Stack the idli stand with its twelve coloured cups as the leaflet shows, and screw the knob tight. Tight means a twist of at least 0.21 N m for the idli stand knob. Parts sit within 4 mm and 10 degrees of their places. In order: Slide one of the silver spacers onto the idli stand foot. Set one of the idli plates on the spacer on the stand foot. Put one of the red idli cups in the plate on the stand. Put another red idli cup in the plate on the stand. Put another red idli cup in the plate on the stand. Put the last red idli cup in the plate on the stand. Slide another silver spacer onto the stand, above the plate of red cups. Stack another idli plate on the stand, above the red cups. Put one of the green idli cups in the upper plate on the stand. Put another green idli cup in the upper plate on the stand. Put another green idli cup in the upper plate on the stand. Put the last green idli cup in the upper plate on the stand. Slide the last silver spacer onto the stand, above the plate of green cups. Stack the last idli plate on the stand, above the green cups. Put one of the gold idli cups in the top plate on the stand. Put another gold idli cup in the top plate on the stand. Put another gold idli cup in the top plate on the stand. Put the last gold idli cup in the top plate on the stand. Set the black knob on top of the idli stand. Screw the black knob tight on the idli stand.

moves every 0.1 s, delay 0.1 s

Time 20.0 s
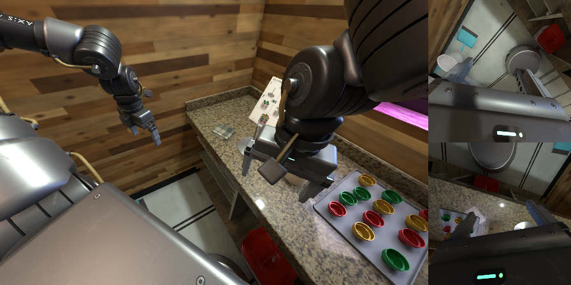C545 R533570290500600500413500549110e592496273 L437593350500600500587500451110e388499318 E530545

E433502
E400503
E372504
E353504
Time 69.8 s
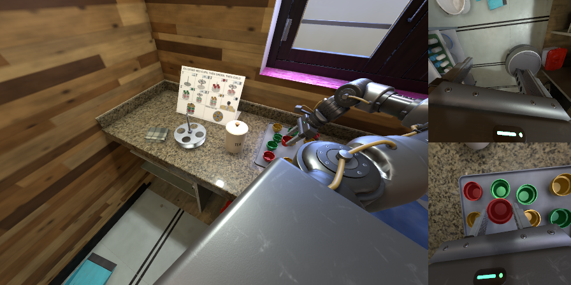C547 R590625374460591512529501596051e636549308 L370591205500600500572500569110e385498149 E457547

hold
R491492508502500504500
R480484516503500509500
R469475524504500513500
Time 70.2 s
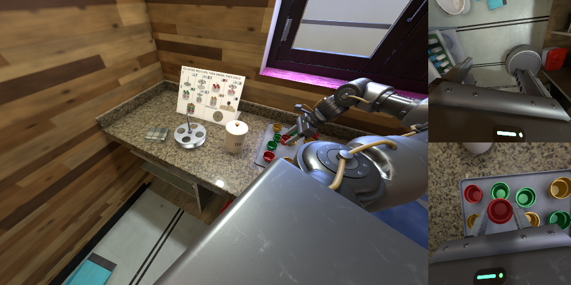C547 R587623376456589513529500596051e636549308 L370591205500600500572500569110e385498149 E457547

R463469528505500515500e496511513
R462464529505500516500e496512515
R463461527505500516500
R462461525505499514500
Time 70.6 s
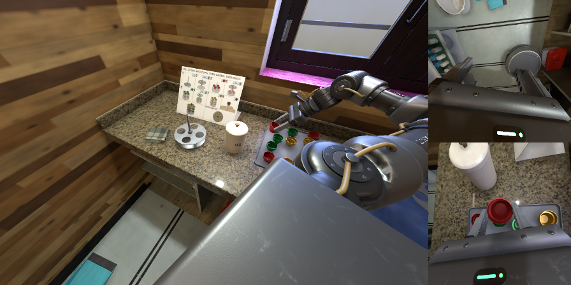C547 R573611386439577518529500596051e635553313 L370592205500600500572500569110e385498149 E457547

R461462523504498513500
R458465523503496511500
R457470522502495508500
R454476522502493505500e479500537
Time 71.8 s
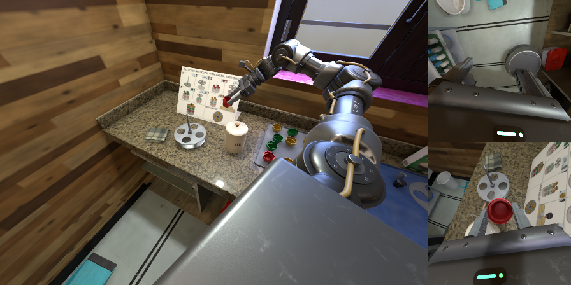C547 R515592409428570499499501600051e603550356 L370592205500600500572500569110e385498149 E457547

R451523508501491488500e441491531
R454528506502491487500
R456530504502491486500
R458534502503491485500
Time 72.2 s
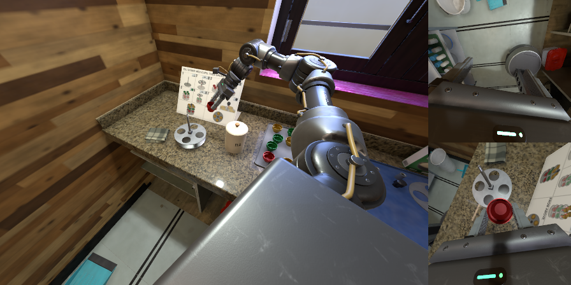C547 R495603412442581491485500599051e578547369 L370592205500600500572500569110e385498149 E457547

R459535502503491485500
R461537501504492486500
R462536500504492487500
R468530500503494491500
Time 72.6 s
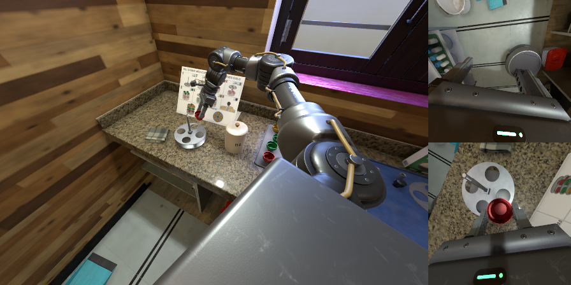C547 R478617412461591489473500596051e550546375 L370592205500600500572500569110e385498149 E457547

R476520500502497495500
R489510501
R497503500
hold
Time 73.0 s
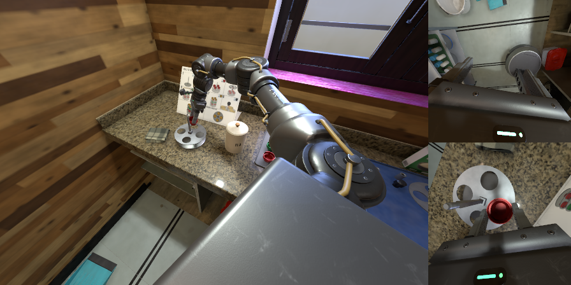C547 R470625412468594489469500595051e533549374 L370592205500600500572500569110e385498149 E457547

hold
R499500500500499500500
R499500500
hold
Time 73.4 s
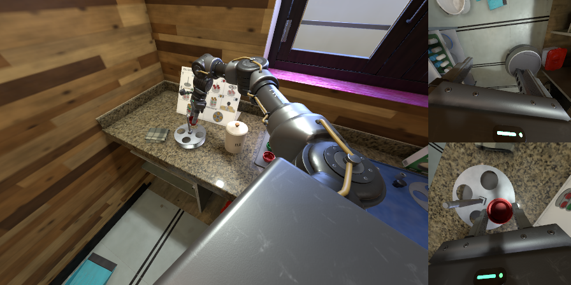C547 R470625412468594489468500595051e533549374 L370592205500600500572500569110e385498149 E457547

hold
hold
hold
R501499500
hold
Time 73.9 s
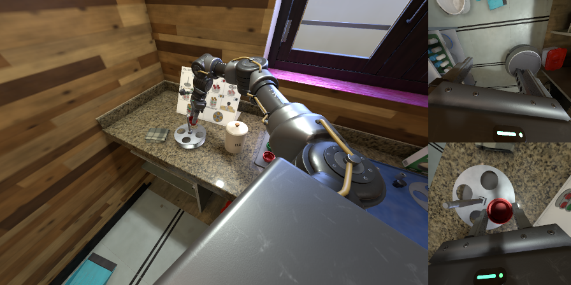C547 R470625412468594489468500595051e532549374 L370592205500600500572500569110e385498149 E457547

hold
hold
R500507500
R500515500
R500522499
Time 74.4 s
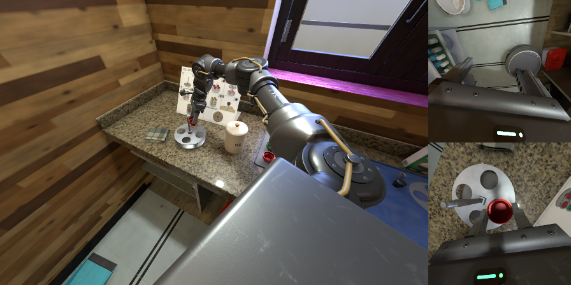C547 R470627412468594489468500595051e532549374 L370592205500600500572500569110e385498149 E457547

R500523499501500500500
R500519500
R501512500
R501506500
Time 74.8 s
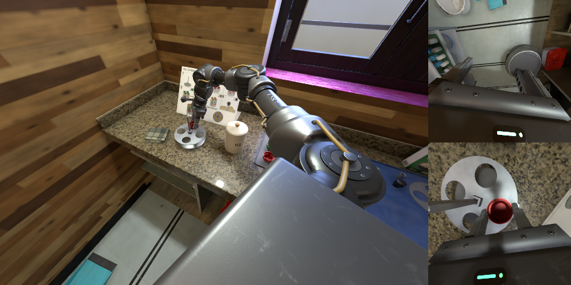C547 R470635412468594490468500595051e532554374 L370592204500600500572500569110e385498149 E457547

hold
R500500500
hold
hold
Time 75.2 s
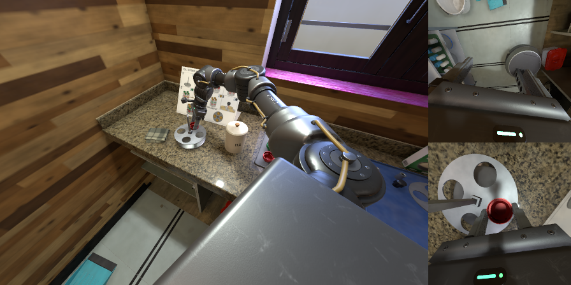C547 R470636412468594490468499595051e532555374 L370592205500600500572500569110e385498149 E457547

R500500500500500500514
R500500500500500500513
hold
hold
hold
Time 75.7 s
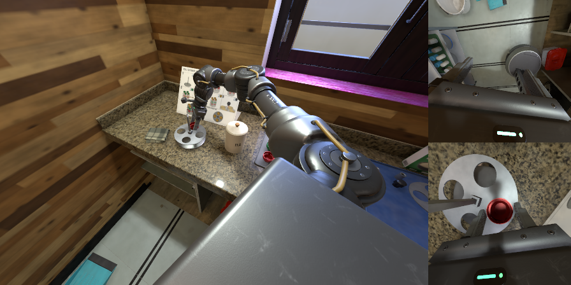C547 R470636412468594490468500595065e532555374 L370592205500600500572500569110e385498149 E457547

hold
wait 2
R501491500500501500500
R503482502500502501500
R508477507499507503500
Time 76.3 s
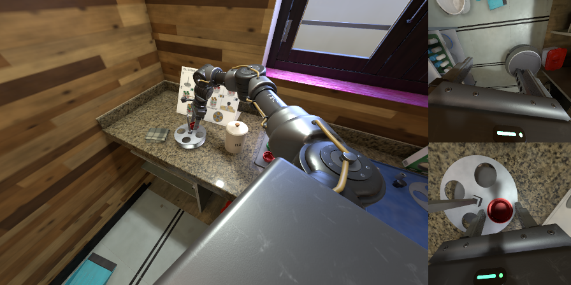C547 R470634412468594490469500595064e533555374 L370592204500600500572500569110e385498149 E457547

R513479511498512506500
R519481514497515508500
R522480516497517510500
R524479515497517510500
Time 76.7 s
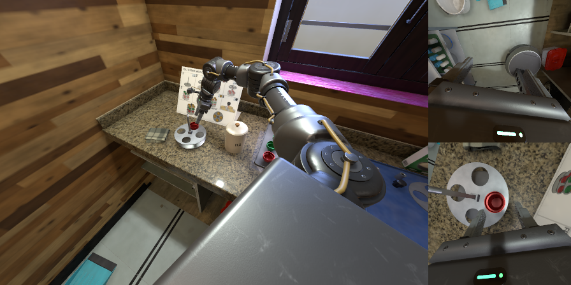C547 R476625417458591494486500599064e543552375 L370592205500600500572500569110e385498149 E457547

R524480513497517510500
R525481510498517510500
R526482507498518510500
R528483505499518510500
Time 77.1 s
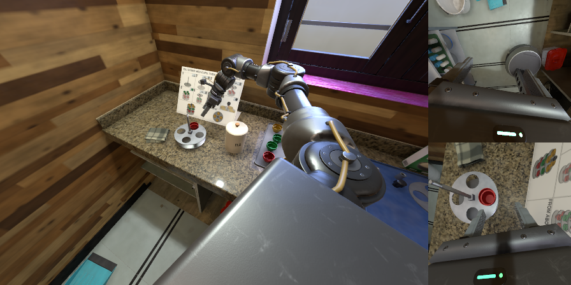C547 R486617422446584503510503599064e561553374 L370592205500600500572500569110e385498149 E457547

R529483503499517510500
R529484501499517509500
R529484499499518509500
R531485496500518509500
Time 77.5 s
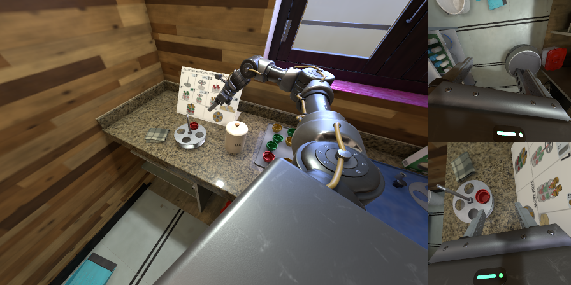C547 R498610423437576516534508594064e581555368 L370592205500600500572500569110e385498149 E457547

R533486494500518509500
R535487493500518509500
R536488492501518508500
R538489491501518508500
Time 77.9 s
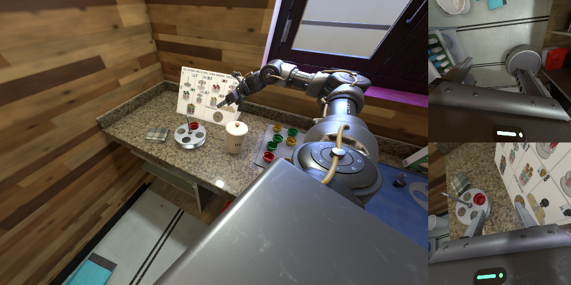C547 R512604421435568534556514581064e600554357 L370592205500600500572500569110e385498149 E457547

R538490489500518508500
R540492487500518507500
R542494486499518506500e531491465
R545497484498519505500e529493463
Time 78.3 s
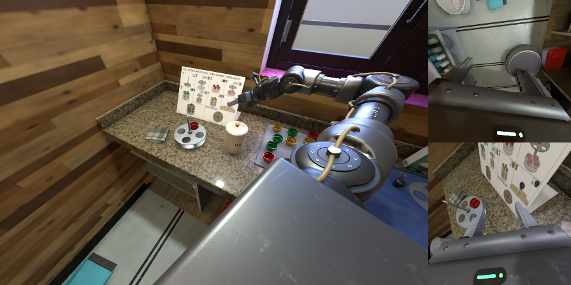C547 R528601417439562550574520564064e616550344 L370592205500600500572500569110e385498149 E457547

R546500482497519505500
R546504480496519504500
R547507480495519503500
R546509480493519501500
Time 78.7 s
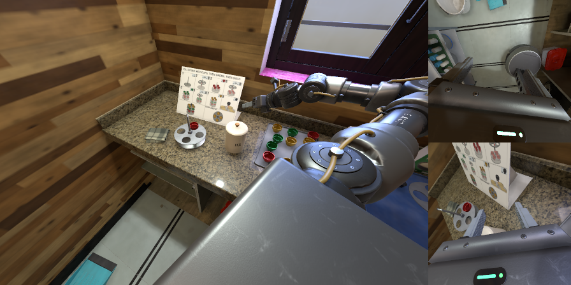C547 R547601409451561563587528541064e627546329 L370592205500600500572500569110e385498149 E457547

R544510480492518500500
R542510482491518500500e510492476
R541511482491518500500e507492480
R538511483491517499500e504491486
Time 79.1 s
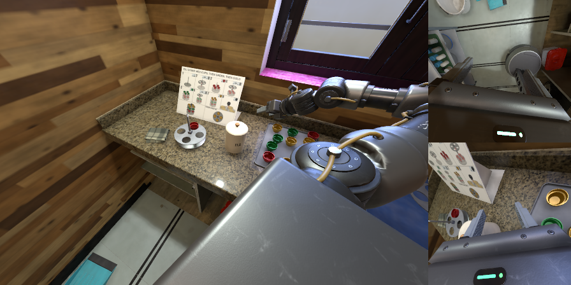C547 R565605402468568566594532513064e633542317 L370592205500600500572500569110e385498149 E457547

R536511483490517499500e502489490
R533509484490517499500e501489493
R532509483490517499500e500490495
R532508485490517500500
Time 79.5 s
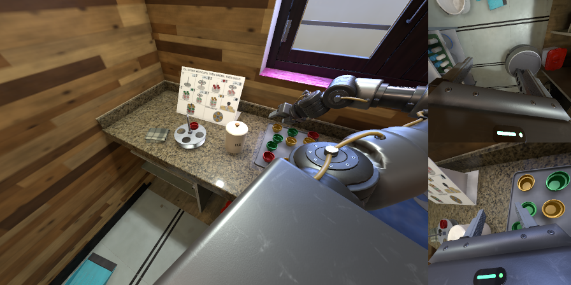C547 R580609395484577562594531486064e634538311 L370592205500600500572500569110e385498149 E457547

R532509486490518500500
R531509486490518500500
R530509485489517500500
R529509486489517501500
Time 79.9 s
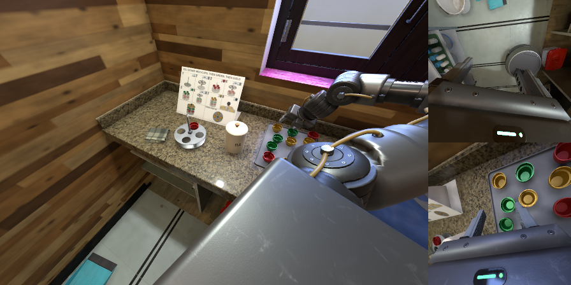C547 R593613389498585553587527459064e634534310 L370592205500600500572500569110e385498149 E457547

R527509485489517502500
R525510485490517502500
R524511484490517502500
R523513485489517503500
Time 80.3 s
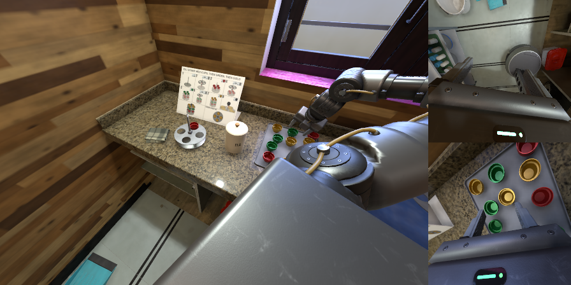C547 R604617383507592539573521436064e633530310 L370592205500600500572500569110e385498149 E457547

R522514486489517504500e499502504
R521515486489516504500e499503505
R519515486490516505500e499504505
R518516486490516505500e499504506
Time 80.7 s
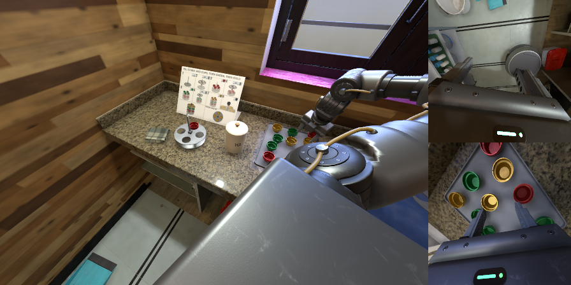C547 R613623377509597522555514418064e632530312 L370592205500600500572500569110e385498149 E457547

R516517486490516506500
R515518486490515506500
R513518487491515506500
R511516489493513505500
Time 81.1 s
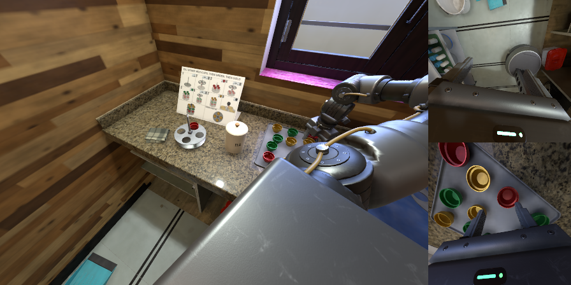C547 R620630371504600507534505406064e632532314 L370592205500600500572500569110e385498149 E457547

R508512491495509504500
R504507495497505502500
hold
hold
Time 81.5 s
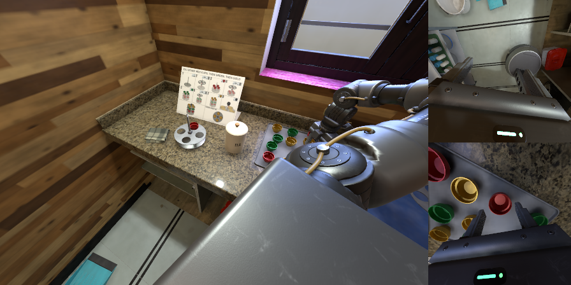C547 R622635368500600500523500403064e632534316 L370592205500600500572500569110e385498149 E457547

hold
hold
R501509499
R502518498
R502519499
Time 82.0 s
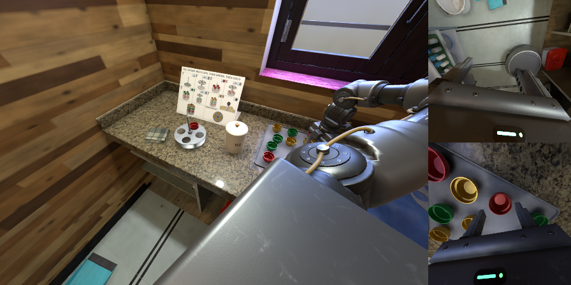C547 R622636368500600500523500403064e632535316 L370592205500600500572500569110e385498149 E457547

R502514500
R501508500
hold
hold
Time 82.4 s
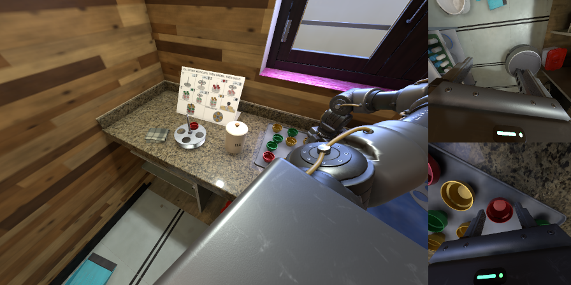C547 R623642368500600500523500403064e631537318 L370592204500600500572500569110e385498149 E457547

hold
R500500500
R500500500500500500460
R500500500500500500460
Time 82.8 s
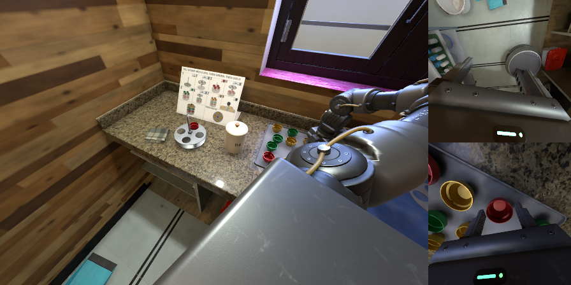C547 R623642368500600500523500403064e631537318 L370592205500600500572500569110e385498149 E457547

R500500500500500500460
R500500500500500500490
R500500500500500500490
R500500500500500500490
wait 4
R500489500
R500479500
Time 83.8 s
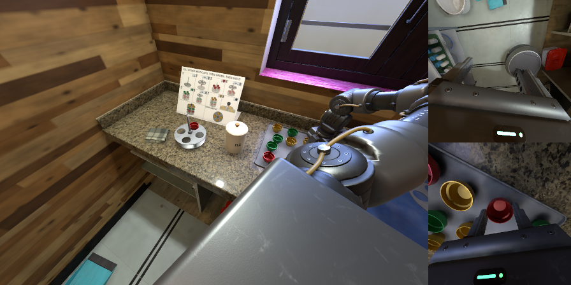C547 R623642368500600500523500403054e631537318 L370592205500600500572500569110e385498149 E457547

R501472500501499499500e502490490
R500470501501498499500e502491490
R499473505504495497500
R497478509506493495500
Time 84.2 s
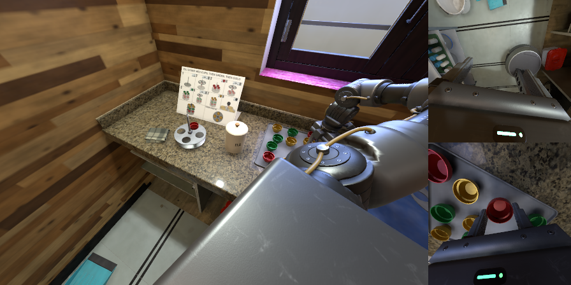C547 R623632368501600501524501403054e632533314 L370592205500600500572500569110e385498149 E457547

R497484510506493495500
R496489508505494497500
R497495504
R499498502501499499500
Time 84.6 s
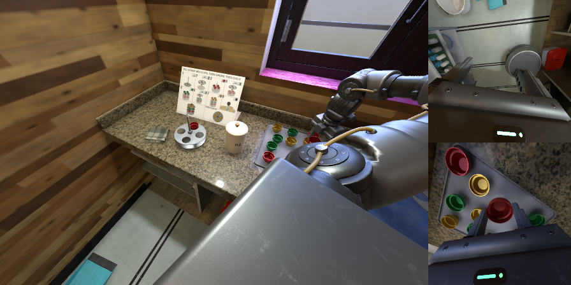C547 R622624371506599509533507406054e633530312 L370592205500600500572500569110e385498149 E457547

R500500500
R500501500500500500500
hold
hold
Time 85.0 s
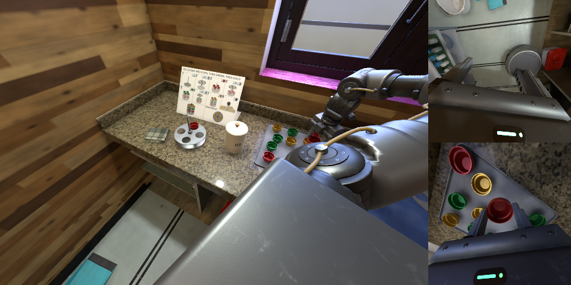C547 R622624372507599510534507406054e632530312 L370592205500600500572500569110e385498149 E457547

R494496506503496498500
R486492514506493497500
R476490524509489495500
R467490531510486495500
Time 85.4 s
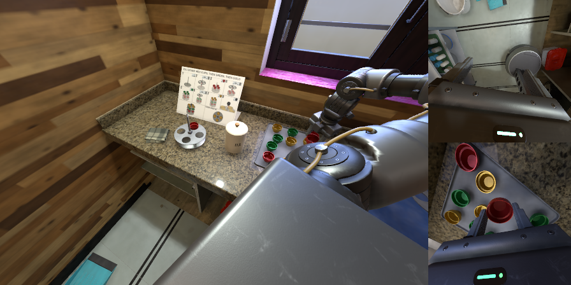C547 R619623375508599515539510408054e632529312 L370592205500600500572500569110e385498149 E457547

R461492535511484495500e494510520
R457494536511483496500
R453495536510483497500
R451495534510483498500
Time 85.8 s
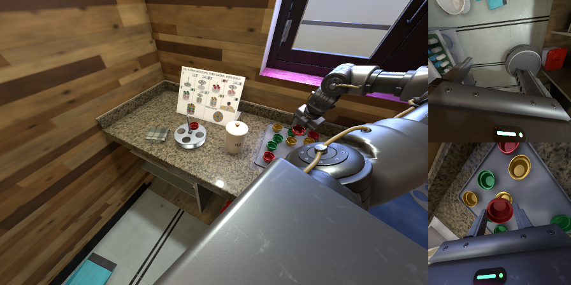C547 R604619388510595531558520421054e630532320 L370592205500600500572500569110e385498149 E457547

R449494533510483499500
R448493531510482499500
R448494529509482499500
R449494526509482500500
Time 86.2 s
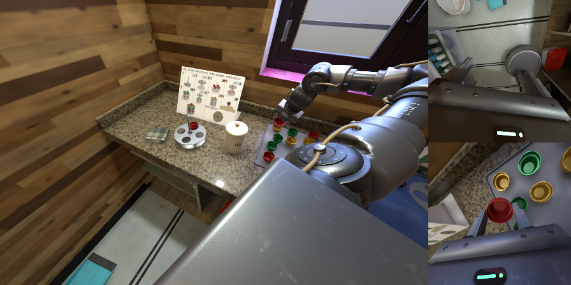C547 R583617401502589545576528441054e625537331 L370592205500600500572500569110e385498149 E457547

R447493524509482500500
R444490521508482501500
R443491520507482500500
R445492520506482500500
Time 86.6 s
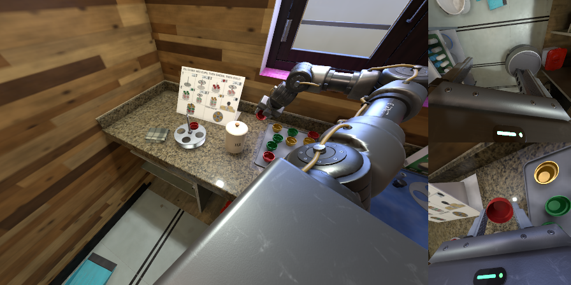C547 R561614411490583554588533466054e618544341 L370592205500600500572500569110e385498149 E457547

R444492519505482500500
R443491516503482499500
R443492512502483497500
R442493510501484496500e460518531
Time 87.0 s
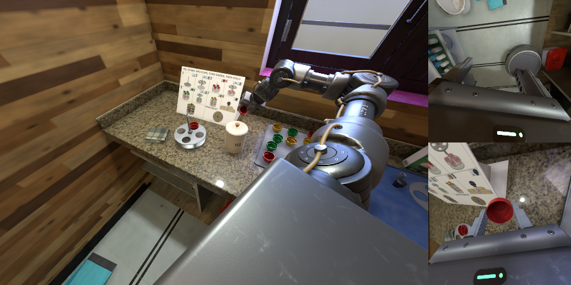C547 R538610419476580555594534492053e608552351 L370592205500600500572500569110e385498149 E457547

R442494508499485495500e451513532
R442495507498485493500e447510531
R443498505497486492500e443501529
R442500503496486491500e437490527
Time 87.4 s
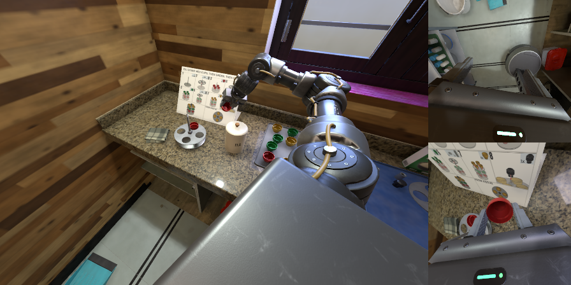C547 R514608422470582548595527513053e589559364 L370592205500600500572500569110e385498149 E457547

R442502501495486489500e435482523
R443503499494486489500e430477519
R445505497493486489500e429473512 Le500499500
R447507494493486488500e426471506
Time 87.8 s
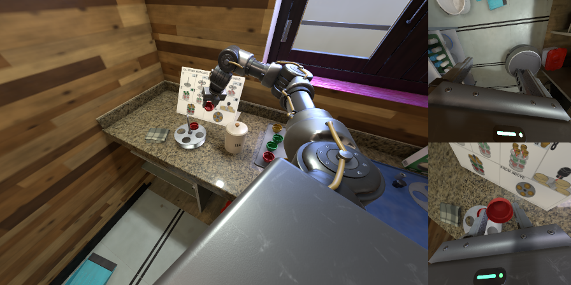C547 R490610423474589536594515531053e563553373 L370593205500600500572500569110e385498149 E457547

R450508490492487488500e425472499
R455510486491488489500e425477493
R458513482490487489500e424482486
R462515479490487489500e422488479
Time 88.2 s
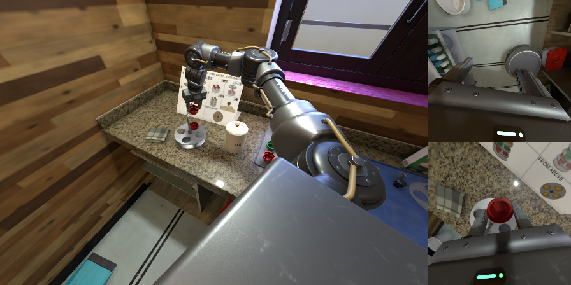C547 R470613419484596521588505548053e532542373 L370592205500600500572500569110e385498149 E457547

R466519475490487490500e425498474
R471521473490488491500e433511473
R482522474493490493500e458513481
R492519478496492496500
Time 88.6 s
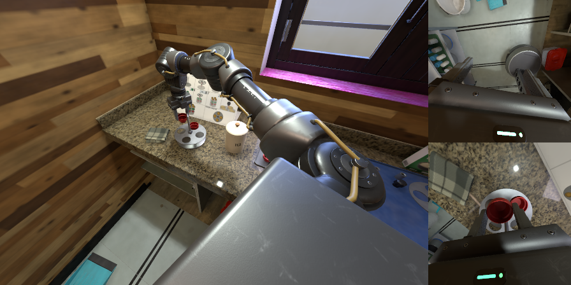C547 R456620409496600505578500563053e502540363 L370592205500600500572500569110e385498149 E457547

R499512487497495498500
hold
hold
hold
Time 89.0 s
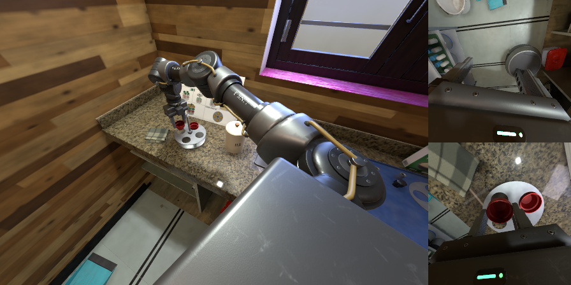C547 R453626403500600500573500569053e497543361 L370592204500600500572500569110e385498149 E457547

hold
hold
R500506500
R500514500
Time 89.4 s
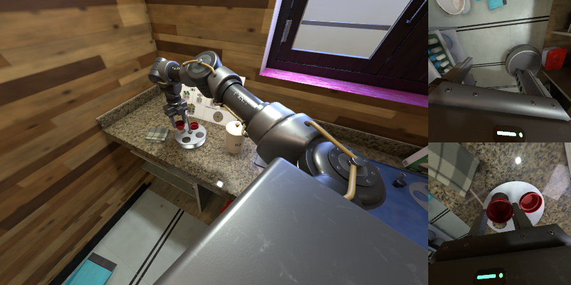C547 R453626403500600500573500569053e497543361 L370592205500600500572500569110e385498149 E457547

R500521500
R500523501
R499519501500500501500
R499513500
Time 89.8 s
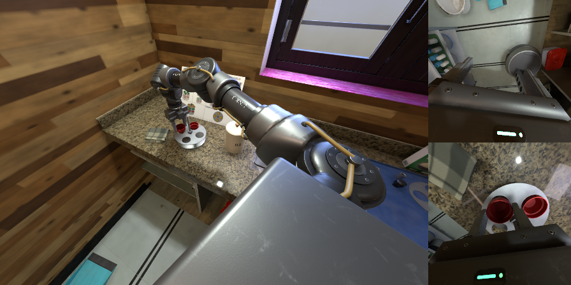C547 R453633403500600500573500569053e496548361 L370592205500600500572500569110e385498149 E457547

R500506500
hold
hold
R500500500500500500514
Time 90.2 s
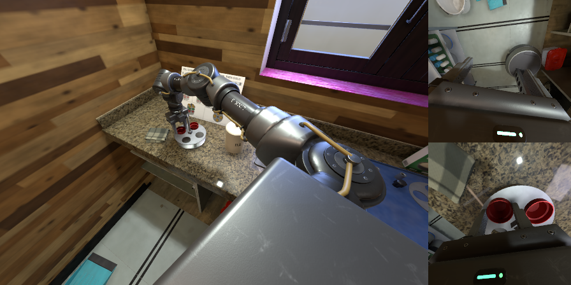C547 R453637403499600500573501568053e496551361 L370592205500600500572500569110e385498149 E457547

R500500500500500500511
hold
hold
hold
